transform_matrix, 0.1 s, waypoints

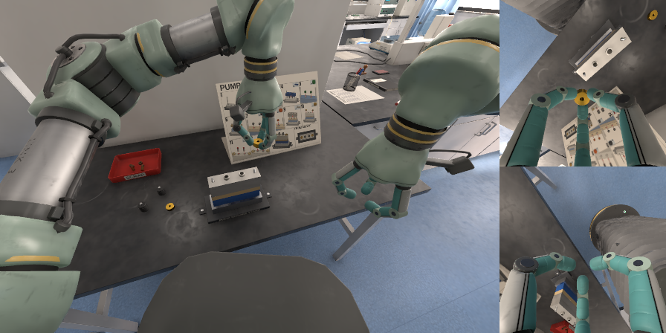R 328 -207 1031, 0 0 -100, -76 65 0, 24, tips 0 -20 132, 18 10 133, -17 10 132. L 464 4 1066, 0 0 -100, -10 100 0, 19, tips 0 16 146, 16 -9 146, -16 -9 146. Base. Head 3 45. Camera 106 4 1335, 70 4 -71, 5 -100 0
right matrix: -0.648 -0.762 0.000 0.328 -0.762 0.648 -0.001 -0.207 0.001 0.000 -1.000 1.031; gripper: 0.024; thumb: 0.000 -0.020 0.132; index: 0.018 0.010 0.133; middle: -0.017 0.010 0.132
left matrix: -0.995 -0.097 0.002 0.464 -0.097 0.995 -0.001 0.004 -0.001 -0.001 -1.000 1.066; gripper: 0.019; thumb: 0.000 0.016 0.146; index: 0.016 -0.009 0.146; middle: -0.016 -0.009 0.146
base: 0.000 0.000 0.000
head: 0.053 0.785

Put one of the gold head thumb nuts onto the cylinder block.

right matrix: -0.648 -0.762 -0.001 0.329 -0.762 0.648 -0.002 -0.208 0.002 -0.001 -1.000 1.032; thumb: 0.000 -0.019 0.132
left matrix: -0.880 -0.475 -0.002 0.464 -0.475 0.880 0.006 0.008 -0.001 0.007 -1.000 0.988; gripper: 0.005; thumb: 0.000 0.008 0.143; index: 0.005 -0.003 0.141; middle: -0.006 -0.003 0.141
head: 0.056 0.786
